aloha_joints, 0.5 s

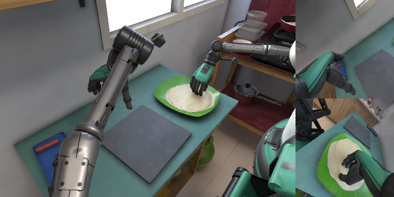R joints 62 73 -63 94 111 -74 -77, 450 -325 27, 0 -8 -100, 0 100 -8, 27, tips 16 25 125, 21 66 125, 4 67 125, -13 67 121, -28 69 109. L joints 112 55 -83 116 73 -85 61, 508 158 258, 0 0 -100, -100 0 0, 96, tips 15 12 123, 21 -106 124, 4 -106 125, -13 -107 122, -28 -104 102. Torso joints 229. Base. Camera 150 411 611, 51 -57 -65, -74 -67 0
[1.948, 0.965, -1.447, 2.031, 1.267, -1.481, 1.065, 1.00, 0.015, 0.012, 0.123, 0.021, -0.106, 0.124, 0.004, -0.106, 0.125, -0.013, -0.107, 0.122, -0.028, -0.104, 0.102, 1.089, 1.274, -1.095, 1.642, 1.939, -1.298, -1.342, 0.28, 0.016, 0.025, 0.125, 0.021, 0.066, 0.125, 0.004, 0.067, 0.125, -0.013, 0.067, 0.121, -0.028, 0.069, 0.109, 0.229, 0.000, 0.000, 0.000]

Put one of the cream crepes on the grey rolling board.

[1.947, 0.964, -1.447, 2.030, 1.266, -1.481, 1.065, 1.00, 0.015, 0.012, 0.123, 0.021, -0.106, 0.124, 0.004, -0.106, 0.125, -0.013, -0.107, 0.122, -0.028, -0.104, 0.102, 1.069, 1.273, -1.086, 1.617, 1.994, -1.288, -1.386, 0.33, 0.015, 0.023, 0.125, 0.021, 0.071, 0.125, 0.004, 0.070, 0.126, -0.013, 0.071, 0.122, -0.028, 0.073, 0.110, 0.229, 0.000, 0.000, 0.000]
